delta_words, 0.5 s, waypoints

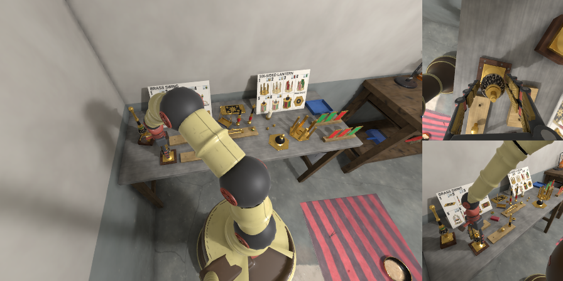R -278 836 518, 0 100 1, -41 -1 91, 66. Camera 916, 0 81 58, 100 0 0

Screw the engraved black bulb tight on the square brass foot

R right 0 ccw 61 tipright 1
